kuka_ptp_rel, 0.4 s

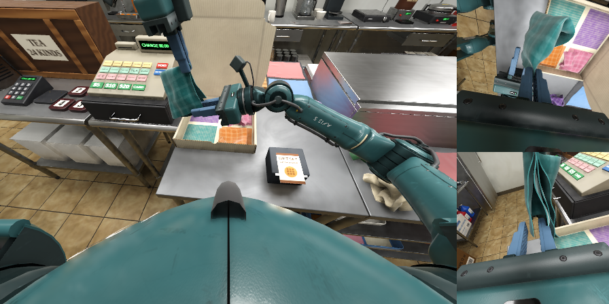R joints 60 31 -62 108 -92 37 -21, 453 83 240, 16 94 -29, 99 -17 0, 20. L joints 127 27 -110 82 -50 87 134, 479 100 342, -2 -17 -98, 99 -10 0, 4. Torso joints 435. Base. Head 0 52. Camera 104 0 496, 62 0 -79, 0 -100 0

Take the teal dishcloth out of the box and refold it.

R: GRIP(0.0)
L: GRIP(0.0)
